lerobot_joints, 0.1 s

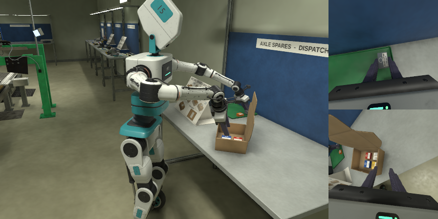R joints 96 59 -102 100 108 -54 36, 524 -192 185, 23 49 -84, 3 -87 -50, 44. L joints 75 47 -102 46 71 -42 53, 652 575 31, 43 34 -84, 62 -79 0, 35. Torso joints 402. Base. Camera 558 -1372 700, -28 90 -34, 95 30 0
{"right_j1.pos": 95.7, "right_j2.pos": 59.1, "right_j3.pos": -101.8, "right_j4.pos": 99.9, "right_j5.pos": 108.1, "right_j6.pos": -53.5, "right_j7.pos": 36.1, "right_grip.pos": 34, "left_j1.pos": 74.9, "left_j2.pos": 47.4, "left_j3.pos": -101.7, "left_j4.pos": 45.7, "left_j5.pos": 70.7, "left_j6.pos": -42.1, "left_j7.pos": 52.6, "left_grip.pos": 27, "t1.pos": 402.4, "forward.pos": 0.0, "left.pos": 0.0, "turn_left.pos": 0.0}

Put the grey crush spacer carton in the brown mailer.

{"right_j1.pos": 95.6, "right_j2.pos": 59.1, "right_j3.pos": -101.8, "right_j4.pos": 99.9, "right_j5.pos": 108.0, "right_j6.pos": -53.4, "right_j7.pos": 36.1, "right_grip.pos": 34, "left_j1.pos": 80.9, "left_j2.pos": 50.9, "left_j3.pos": -103.9, "left_j4.pos": 52.1, "left_j5.pos": 70.8, "left_j6.pos": -46.4, "left_j7.pos": 53.6, "left_grip.pos": 24, "t1.pos": 403.3, "forward.pos": 0.0, "left.pos": 0.0, "turn_left.pos": 0.0}
